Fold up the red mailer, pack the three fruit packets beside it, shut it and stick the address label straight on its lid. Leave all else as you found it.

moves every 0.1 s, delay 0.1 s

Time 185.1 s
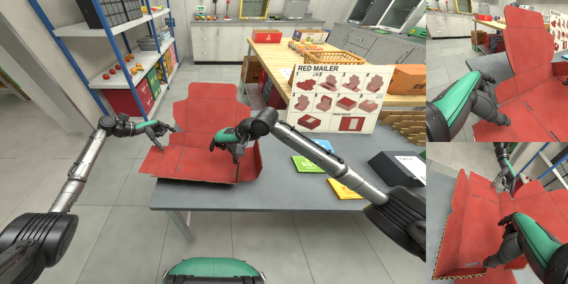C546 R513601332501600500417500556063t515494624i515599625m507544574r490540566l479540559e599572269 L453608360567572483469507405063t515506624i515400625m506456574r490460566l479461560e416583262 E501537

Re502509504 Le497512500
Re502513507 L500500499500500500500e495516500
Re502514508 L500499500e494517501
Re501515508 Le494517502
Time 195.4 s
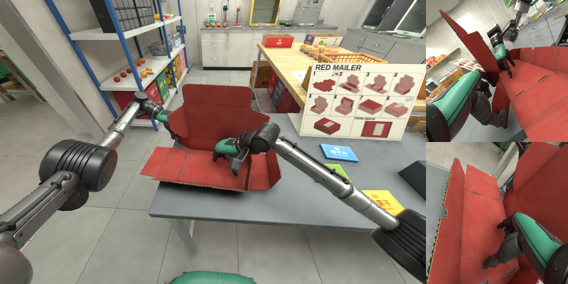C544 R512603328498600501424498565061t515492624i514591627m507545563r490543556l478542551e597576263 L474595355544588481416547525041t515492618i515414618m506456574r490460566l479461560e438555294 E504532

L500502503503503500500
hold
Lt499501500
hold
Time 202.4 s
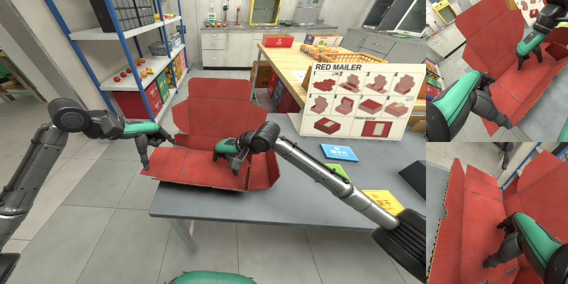C544 R512603328498600501424498565060t515493624i514591627m507545563r490543556l478542551e597576263 L465579320522597489452501412071t515512623i515396624m506456574r490460566l479461560e400579248 E504532

L531509490491483501500
L530511490491483500500
L527522491494484498500
L523533492497486497500
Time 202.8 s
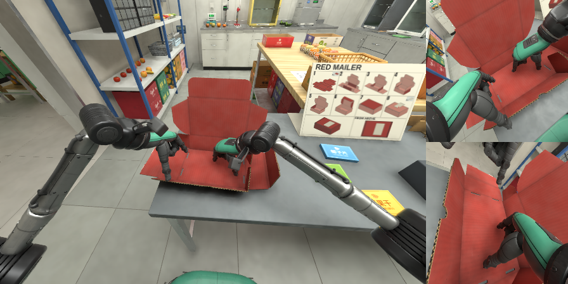C544 R512603328498600501424498565060t515493624i514591627m507545563r490543556l478542551e597576263 L478583315525595483476489404071t515512623i515396624m506456574r490460566l479461560e406582254 E504532

L515535496499491498500
L507528501
L502517503
hold
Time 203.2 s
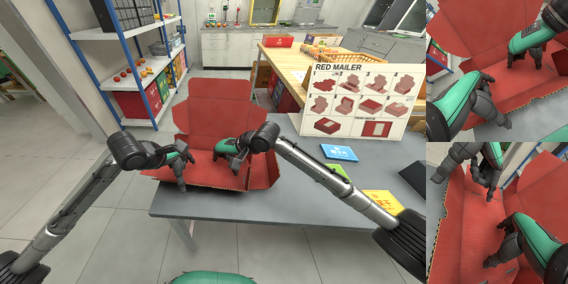C544 R512603328498600501424498565060t515493624i514591627m507545563r490543556l478542551e597576263 L483595313529595485486488402071t515512623i515395624m506456574r490460566l479461560e408587248 E504532

hold
hold
hold
L502501508499500501500
L503501513498501504500
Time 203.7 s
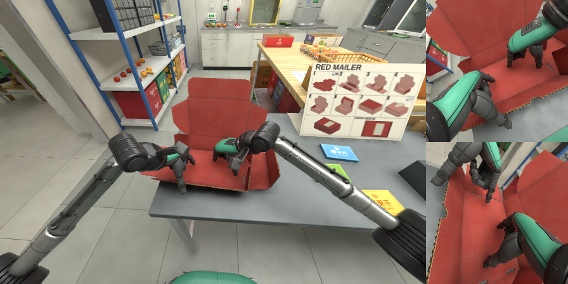C544 R512603328498600501424498565060t515493624i514591627m507545563r490543556l478542551e597576263 L483597313529595485486488402071t515512623i515395624m506456574r490460566l479461560e408587247 E504532

L504501515496501506500
L503503514494501507500
L503504511493501507500
L502505507492501507500t500495502
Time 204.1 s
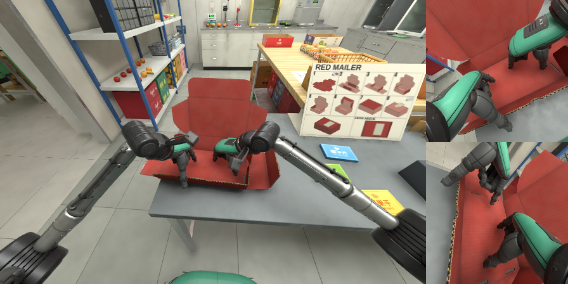C544 R513603328498600501424498565060t514493624i514591627m507545563r490543556l478542551e597576263 L484596318520595478486481403074t515515622i515395624m506456574r490460566l479461560e412586255 E504532

L502506504492501506500
L501506503493501504500t500494502
Lt500494502
Lt500494502
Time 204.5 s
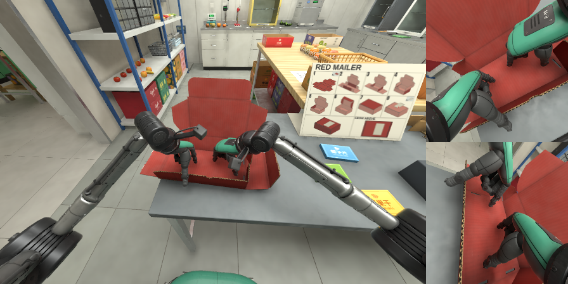C544 R512603328498600501424498565060t514493624i514591627m507545563r490543556l478542551e597576263 L484597318513594468486470406073t515514622i515395624m506456574r490460566l479461560e417585262 E504532

hold
hold
L500505503t500495502
L500507503
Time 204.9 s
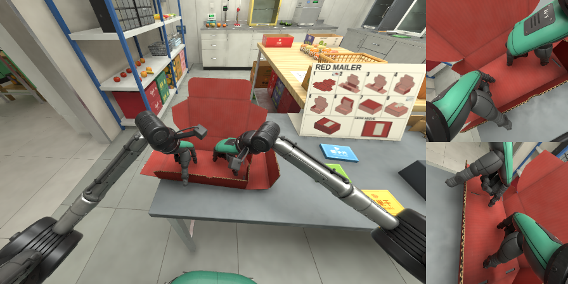C544 R513603328498600501424498565060t514493624i514591627m507545563r490543556l478542551e597576263 L484597318513594468486469406072t515513623i515395624m506456574r490460566l479461560e417585262 E504532

hold
L500504502
Lt500498501
hold
hold
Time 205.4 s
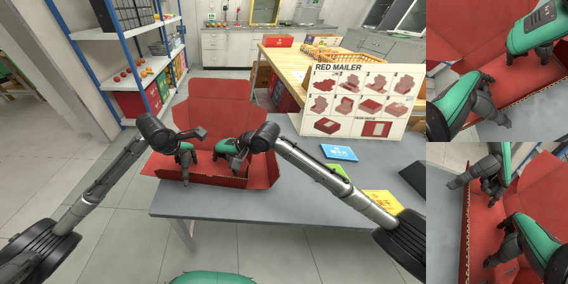C544 R512603328498600501424498565060t514493624i514591627m507545563r490543556l478542551e597576263 L484599318513594468486470406070t515511623i515395624m506456574r490460566l479461560e417585262 E504532

Lt500498501
hold
L500505502
L500507502t500499500
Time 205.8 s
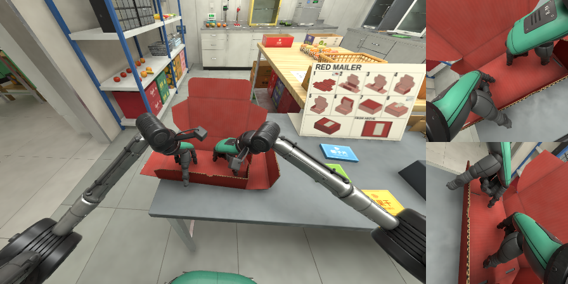C544 R512603328498600501424498565060t514493624i514591627m507545563r490543556l478542551e597576263 L484599318513594468486470406069t515510624i515395624m506456574r490460566l479461560e417585262 E504532

L500509502t500499500
L500511502t500500501
L500513502t500501500i501498499
L500514502i501497499
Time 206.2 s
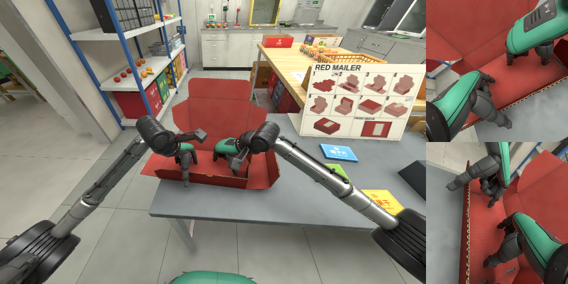C544 R513603328499600501424498565060t514493624i514591627m507545563r490543556l478542551e597576263 L484599319514594470486472405070t516511623i515396624m506456574r490460566l479461560e416585261 E504532

R503522500 L500515502i501496499
L500515502i501495498
L500516501t499498501i501494498
Li501493498
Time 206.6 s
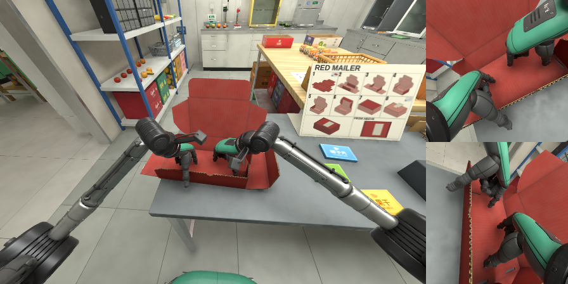C544 R513603328499600501424498565059t514494625i514591627m507545563r490543556l478542551e597576264 L484600319514595472486474404071t516513623i515398625m506456574r490460566l479461560e416586261 E504532

R503522500 Li501493498
L500516502
Li501492497
Lt500497501
hold
Li502491497
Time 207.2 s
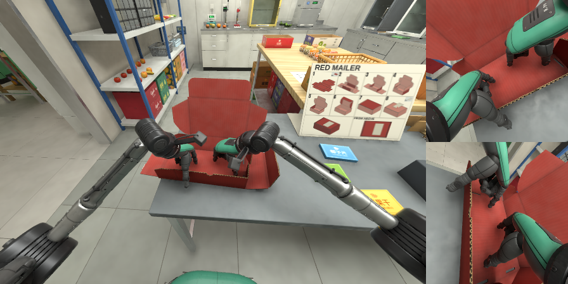C544 R513603328499600501424498565059t514494625i514591627m507545563r490543556l478542551e597576264 L484600319514595474486476404070t515511623i515397624m506456574r490460566l479461560e415586260 E504532

L500517503t500499500
Li502490496
hold
Lt500501500
Li503488496
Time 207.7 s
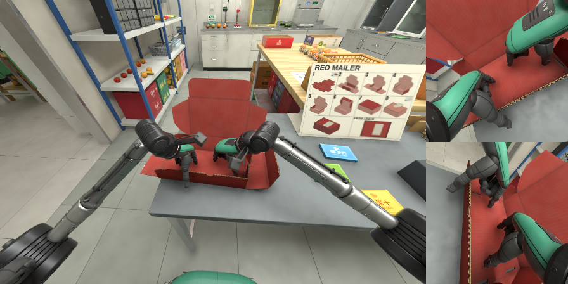C544 R513603328499600501424499565058t514495625i514591627m507545563r490543556l478542551e597576264 L485600319514595474486476404069t515511623i515397625m506456574r490460566l479461560e415586260 E504532

hold
Li503488495
R502521501 Li503488495
R502517500 Li503488495
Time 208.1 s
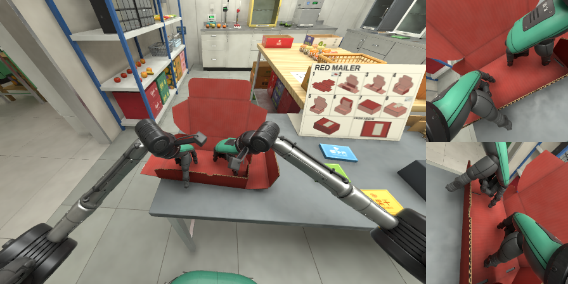C544 R513603328499600501424499565058t513495625i514591627m507545563r490543556l478542551e597576264 L484600319514596474486476404072t515513623i515396624m506456574r490460566l479461560e415586260 E504532

R502514500 Li503487495
R501511501 Lt500498500
R500504502 Li503488496
R499493502 Li503490497
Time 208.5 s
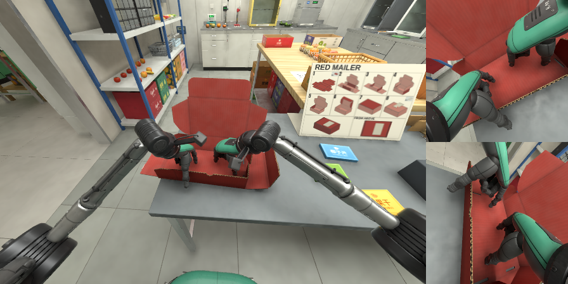C544 R513603327499600500424499565048t514502626i514585628m507545563r490543556l478542551e597575264 L484600319514596474486476404070t515512623i515397623m506456574r490460566l479461560e415586260 E504532

R498483503t501509500i501497500 Li503492497
R498475503500500500500t500481497i500522496m500498508r500497507l501498506 Li503493498
R502469501501497499500m500499508 Lt500499501i503494499
R500508503500500500500 Lt500498501i503497501
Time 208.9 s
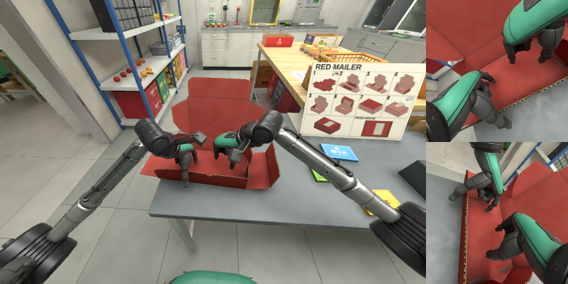C544 R512594327499600500424499564045t515505626i515586628m507544567r490541559l479540554e597573265 L484600319514596474486476404069t515512623i515399623m506456574r490460566l479461560e415586259 E504532

Rm499500505r500500502 Li503498501
Rt500498500r500500502l500500502 Lt500496500i503499500
Rr500500502 L500517499
R500503502499500500500m500500501r500500502l500500502 Li503498500
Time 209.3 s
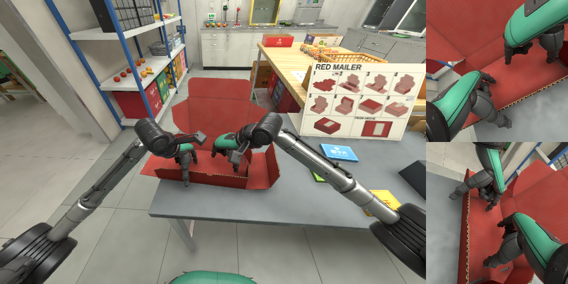C544 R512597327499600501424499565061t515494624i515595627m506543573r490540564l479539558e596574265 L484600319514596474486476404066t516510623i516401625m506456574r490460566l479461560e415585259 E504532

Rr500500502 Lt499498500i502499500
Li502500501
Lt500498501i502500500
R500502502 Li502501500
R503491500500498500500
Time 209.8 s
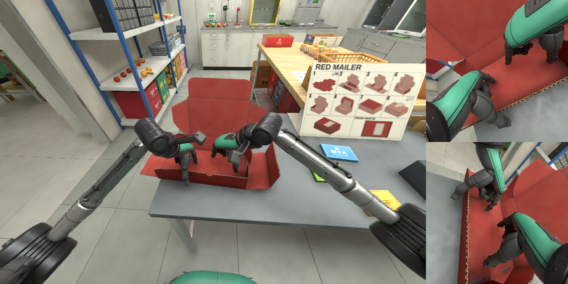C544 R512597327499600500424499565061t515494624i515596627m506543574r490540566l478539559e596574265 L484600319514596474486476404064t515508623i516401625m506456574r490460566l479461560e415585259 E504532

R506476498502494499500 Lt500499500
R508467497503492498500 Li502502501
R509466497502492497500 Li501503502
R511463496503490497500 Li501504502
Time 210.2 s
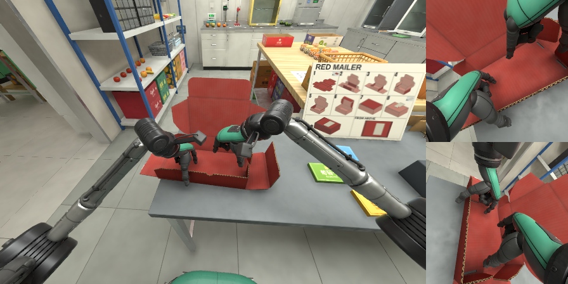C544 R515586325501600504419499558061t515494624i515596627m506543574r490540566l478539559e598571266 L484600319514596474486476404064t516508623i516401625m506456574r490460566l479461560e415585259 E504532

R515457495504486496500 Li501504501
R525466492505485497500
R536482491506485499500 Li501503500
R543494490507486501500
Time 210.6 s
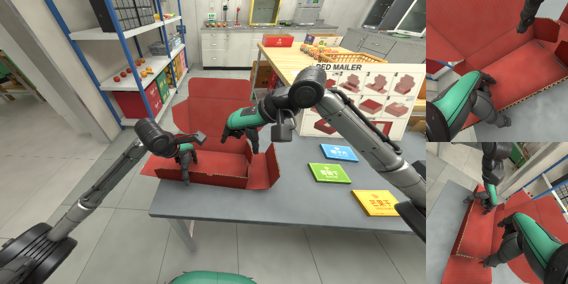C544 R524571322504599512409499541061t515494624i515596627m506543574r490540566l478539559e603563268 L484600319514596475486476404063t516508623i516402626m506456574r490460566l479461560e415585259 E504532

R545497489507486502500
R545497489507486502500
R544496490507486501500 Li501504502
R531498494504491501500 Li501505502
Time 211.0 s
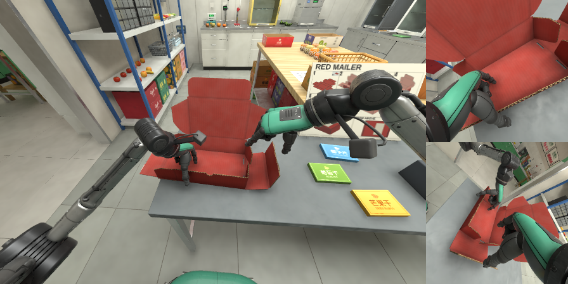C544 R542568317498597524403492521061t515494624i515596627m506543574r490540566l478539559e617561252 L484600320514596474486476404064t516508623i515402625m506456574r490460566l479461560e415585259 E504532

R514501499501496500500 Li501506501
Li502505501
Li501504501
Li501504501
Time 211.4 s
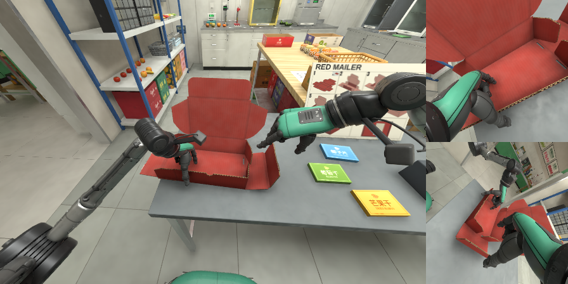C544 R548567315496596527401492515061t515494624i515596627m506543574r490540566l478539559e622558245 L484600320514596475486476404063t515508623i516402626m506456574r490460566l479461560e415585259 E504532

R500501502
hold
R500503504 Li501503501
hold
hold
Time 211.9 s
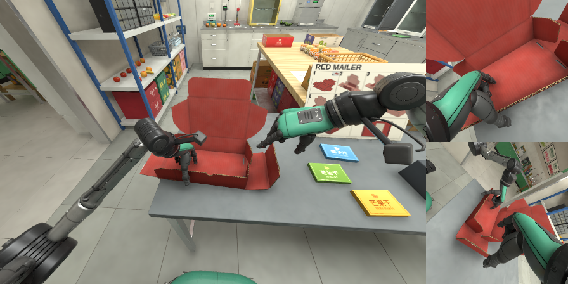C544 R548567315496596527401492515061t515494624i515596627m506543574r490540566l478539559e622558245 L484600320514596475486476404063t515508623i515402626m506456574r490460566l479461560e415585259 E504532

hold
Lt501500500i502502500
Li502501500
Rm500500502 Li501500500
Rt500499500i502506499m500501514r500499505l500499501
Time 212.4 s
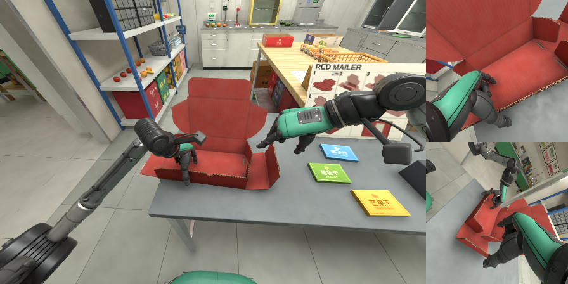C544 R548568316496596527401492515061t515494624i515596627m506543574r490540566l478539559e622559245 L484600319514596475486476404064t516508623i516402626m506456574r490460566l479461560e415585259 E504532

Rt500496499i504508498m498515536r499503529l502497516 Li501501500
R500501503t500495499i505509498m498547547r497530552l499511540
Rt500496499i504507498m498559535r496563547l494545546 Lt499500500
Rm500546514r498562525l492566525
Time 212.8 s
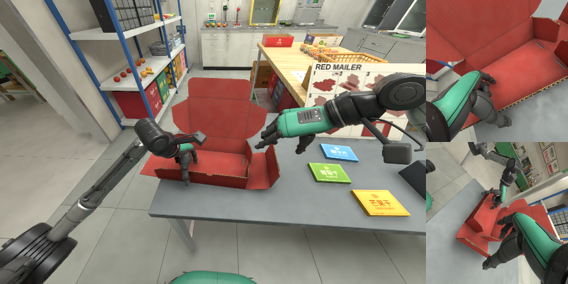C544 R548568316496596527401492515082t515490624i520602625m504571620r488553610l479541590e622559245 L484600319514596474486476404064t516508623i515401625m506456574r490460566l479461560e415585259 E504532

Rm500523500r501534504l492552503 Li501502501
Rm500508499r501513498l499522495 Li501503501
Rl501506497 Li502504501
Rr500504499l501504498
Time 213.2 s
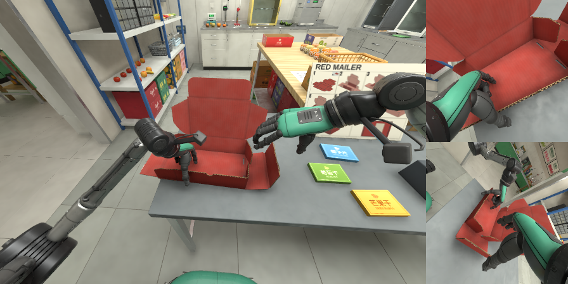C544 R548568316496596527401492515096t515488623i521604625m504606625r488604622l471601604e622559246 L484600319514596475486476404064t516508623i515401625m506456574r490460566l479461560e415585259 E504532

Li501505501
hold
Li501506502
Lt501500500i501507502
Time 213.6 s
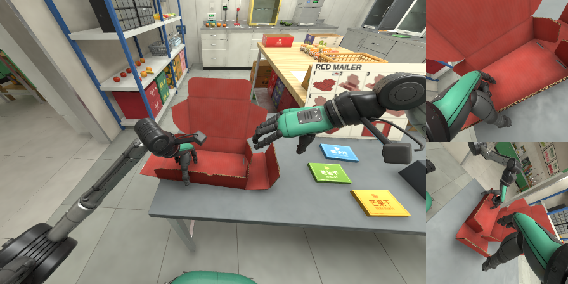C544 R548568316496596527401492515096t515488623i521604625m504607625r488607621l472605602e622559245 L484600320514596475486476404064t516508623i516402625m506456574r490460566l479461560e415585259 E504532

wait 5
Lt501500499
Lt501500500
Lt501499500i501506501
Lt502499501
Lt501499500
Lt501499500
hold
Lt501499500
hold
hold
hold
hold
Lt500500501
hold
Lt500499500
hold
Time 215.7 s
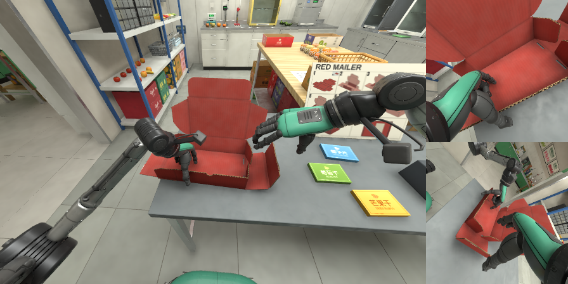C544 R548568316496596527401492515096t515488623i521604625m504607625r488607621l472605602e622559245 L484600320514596475486477404065t519509623i516402626m506456574r490460566l479461560e415585259 E504532

Lt500499500
Lt501500500
Lt500500501
Lt500499500
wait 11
R502502502500500501500i500499500m500499500r500499500l500499500
R513508502501500506500t500505501i500494501m500493500r500493500l500496503 Lt499500500
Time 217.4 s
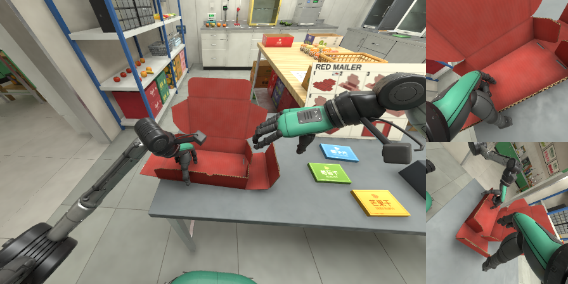C544 R548568316496596527401492515096t515488623i521604625m504607625r488607621l472605602e622559245 L484600320514596475486477404063t519508623i516402626m506456574r490460566l479461560e415585259 E504532

R524515501501500512500t500511501i500489500m500488500r500488500l501492504
R530519500502500515500t500513501m500488500r500488500 Li500506501
R530520501502500515500t500513500i500495498m500488500r500488500
R529520502502500514500t500512500i500494499m500488500r500488500l500494503
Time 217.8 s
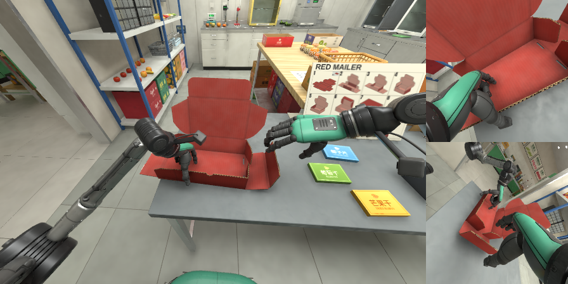C544 R556572315482594529404477514080t515498624i521592626m504596625r488595621l472598606e626557232 L484600320514596475486477404063t518508623i515402626m506456574r490460566l479461560e415585259 E504532

R527520502501500513500t500512500i500489500m500488500r500488500l500490503
R516521501501500510500t500512500i500487500m500488500r500488500l500486503
R503523502500500507500t500511500i500488500m500488500r500489500l500485501e494514492
R497524503500500504500t500502500i500499500m500499500r500496500l500492500
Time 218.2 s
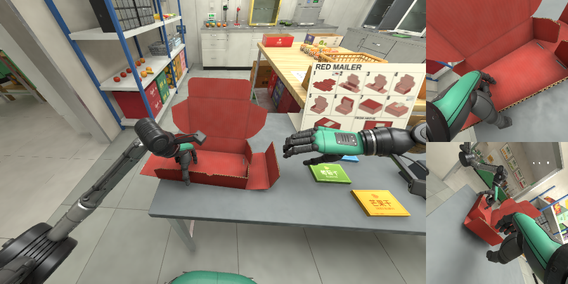C544 R566579315465588531409460514057t515511624i521584625m504583625r488582621l473589609e626562222 L484600320514596475486477404063t518508623i515402625m506456574r490460566l479461560e415585259 E504532

R495523503500500504500t501514498i500493499m500496499r500496500l500494500
R488517504500500506500t500501500i500496500m500497500l500499500
R480510505501500508500i500498500m500498500l500498500
R475501506501500509500t501511497i500493499m500495499
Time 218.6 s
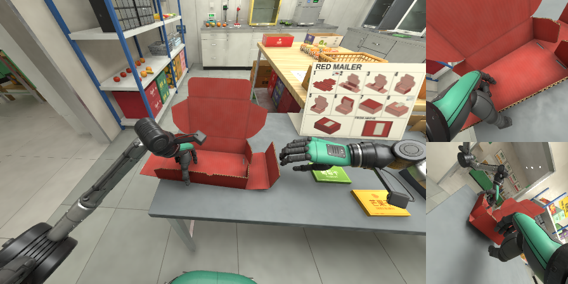C544 R563588316457584532414451513035t515524624i521573625m504574625r488574622l472576610e622568221 L484600320514596475486477404063t518508623i515402625m506456574r490460566l479461560e415585259 E504532

R474496505501500509500t502526492i500487497m500493498 Li501506502
R475495505502500511500t502525493l500499500 Lt501500501
R475496505502500513500t499488503i500506502m500503502
R474500506502500516500m500506502 Lt501499500
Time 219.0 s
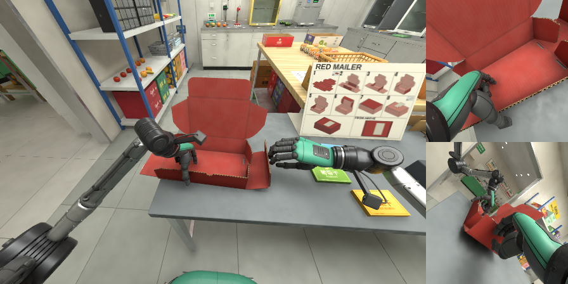C544 R553587317447578534420441512013t516539620i521564623m504568624r488573621l472576609e617576222 L484600320514596475486477404063t518508623i515403626m506456574r490460566l479461560e415585259 E504532

R471503507502500517500e475525502 Li501505501
R471505507502500516500i500506500m500501500e475523503 Lt500499500i502505501
R472506506502500512500 Lt501500500i501504501
R477507505501500507500 Lt500501500i502503500
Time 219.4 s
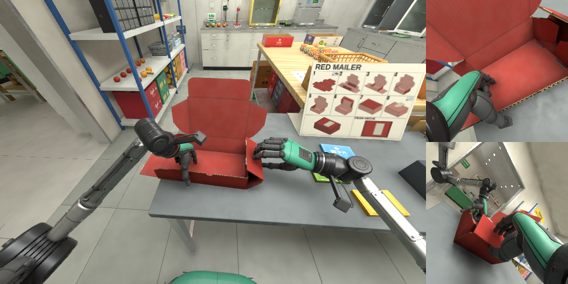C544 R540587319429561536438422509037t515521624i521573626m504573625r488573621l472575609e607586223 L484600320514596475486476404064t518508623i515402626m506456574r490460566l479461560e415585259 E504532

R482506504 Li501502500
R490505503i501499500 Lt499500500
R496503503 Li501502501
Ri500498500 Lt500499500
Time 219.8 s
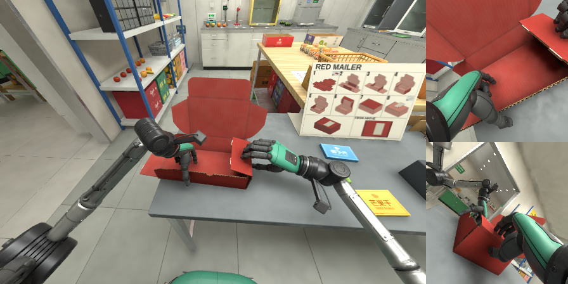C544 R532588320426556537443418508039t514520624i521575625m504573625r488573621l472575609e602590224 L484600320514596475486476404065t519509623i515402625m506456574r490460566l479461560e415585259 E504532

Ri500497500 Li501503501
Rt502501500
Ri500497500
Ri500496500
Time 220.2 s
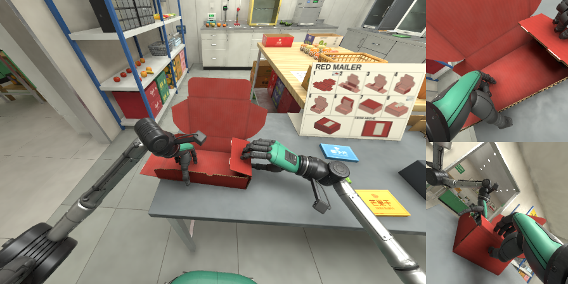C544 R532588320426556537443418508038t515520624i521574625m504573625r488573621l472575609e602590224 L484600319514596475486476404064t518508623i515402626m506456574r490460566l479461560e415585259 E504532

Li502503501
Rt502502500i499496500
hold
hold
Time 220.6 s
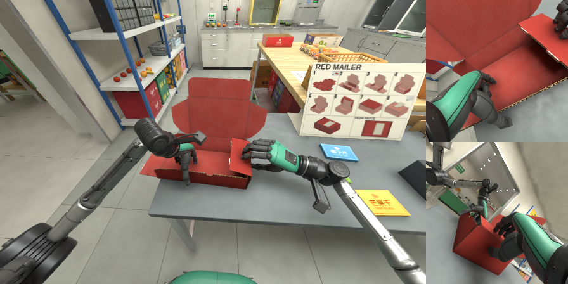C544 R532588320426556537443418508037t515521624i521573626m504573625r488573621l472575609e602590224 L484600319514596475486476404064t518508623i515402626m506456574r490460566l479461560e415585259 E504532

Li502502500
hold
Ri500498499 Li501501500
Li501502501
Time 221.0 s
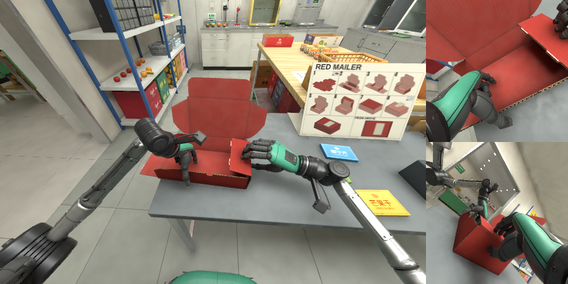C544 R532588320426556537443418508036t515521624i521572625m504573625r488573621l472575609e602590224 L484600319514596475486476404064t519508623i516401625m506456574r490460566l479461560e415585259 E504532

Li501503501
Lt499500500
Li501504501
R498502502
R496502503i501499500
R495502503499500498500 Li501504501
R495502504499500493500
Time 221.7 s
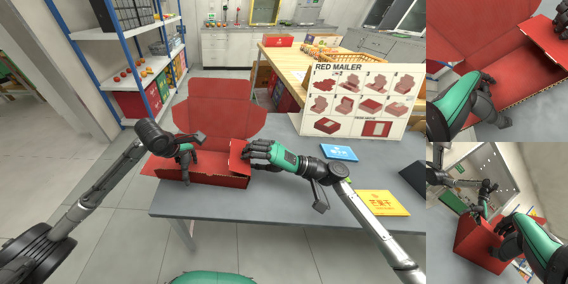C544 R532588320426556537443418508036t515521624i521572625m504573625r488573621l472575609e602590224 L484600320514596475486476404065t518509623i515402626m506456574r490460566l479461560e415585259 E504532

R496503503498500490500t501501500 Li501505501
R496503503498500490500
R495502503498500488500
R494501503497500486500i499500500
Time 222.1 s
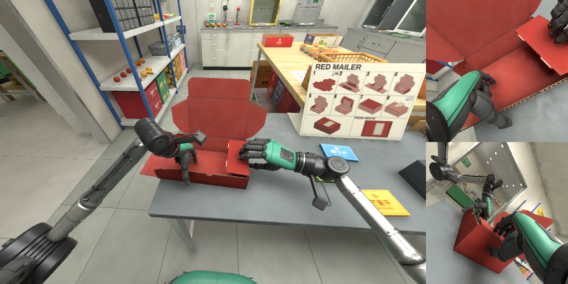C544 R531589321432564536435425510035t515522624i522571625m504573625r488573621l472575609e606586227 L484600320514596475486476404065t518509623i515402625m506456574r490460566l479461560e415585259 E504532

R494501503497500485500 Li502506501
R495500503498500485500t501501500
R495500503498500484500e513481519 Li502506502
R495500503497500484500i500501500e510482520 Li501507502
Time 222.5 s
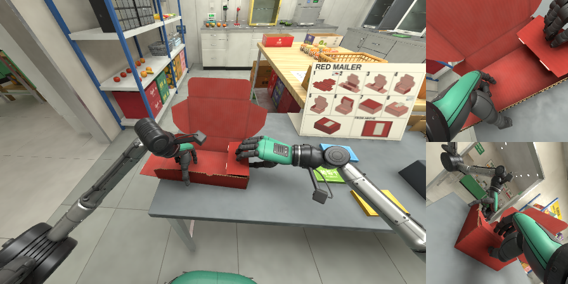C544 R529589321448579533419442512037t515520624i521571625m504573625r488573621l472575609e612579233 L484600320514596475486477404065t518509623i516402625m506456574r490460566l479461560e415585259 E504532

R495500503497500484500t500503500
R496501503497500484500
R496503503497500484500i501500500
R496504502497500484500 Li501506501
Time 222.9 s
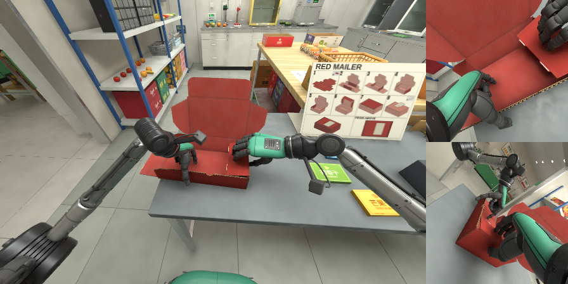C544 R528589321468590530408463514038t516520625i520573625m504573625r488573621l472575609e615573242 L484600320514596475486477404065t518509623i515402626m506456574r490460566l479461560e415585259 E504532

R496507502497500484500t499503499
R498512502497500484500i501498501
R499514502498500488500t499504499i501498501
R500515502498500493500
